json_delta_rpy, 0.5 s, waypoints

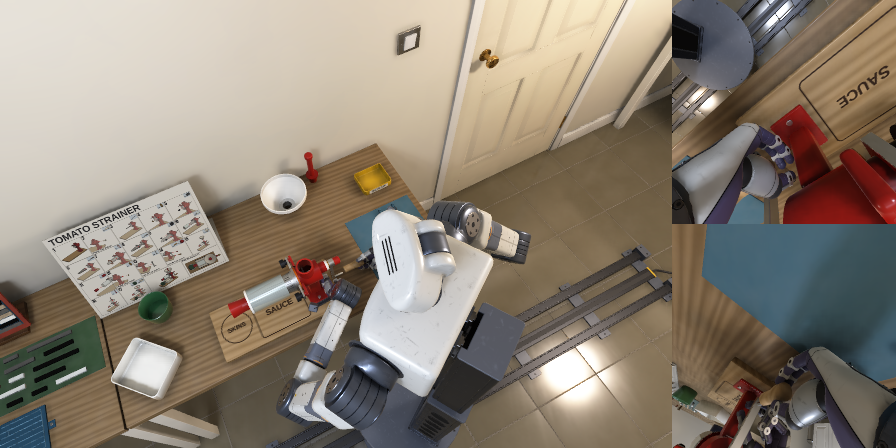R 337 -219 858, 52 86 0, 0 0 -100, 19, tips 15 28 124, 23 63 125, 6 63 125, -10 42 56, -22 42 51. L 405 -103 873, 80 -49 -34, 29 -18 94, 8, tips 15 -35 125, 24 -58 125, 6 -58 125, -10 -40 66, -22 -39 60. Base. Camera -38 341 2270, 32 -40 -86, -85 -53 -7

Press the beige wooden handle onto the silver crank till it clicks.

{"right": {"position": {"x": -0.1, "y": -0.1, "z": 0.0}, "grip": 0.05, "thumb": {"thumb_x": 2.0, "thumb_y": 20.3, "thumb_z": -6.7}, "index": {"index_x": -0.8, "index_y": -11.3, "index_z": -3.9}, "middle": {"middle_x": -0.4, "middle_y": -10.6, "middle_z": -4.2}, "ring": {"ring_x": -0.1, "ring_y": 0.2, "ring_z": -0.1}, "little": {"little_x": 0.4, "little_y": 0.0, "little_z": -0.1}}, "left": {"position": {"x": -1.0, "y": -0.9, "z": 1.0}, "rotation": {"roll": -0.1, "pitch": 0.1, "yaw": 0.0}, "grip": 0.09, "thumb": {"thumb_x": 0.1, "thumb_y": 0.3, "thumb_z": 0.1}, "index": {"index_x": -0.1, "index_y": -0.3, "index_z": 0.2}, "middle": {"middle_x": 0.0, "middle_y": -0.5, "middle_z": 0.5}, "ring": {"ring_x": -0.3, "ring_y": -0.1, "ring_z": 0.4}, "little": {"little_x": 0.3, "little_y": -0.5, "little_z": -0.2}}}
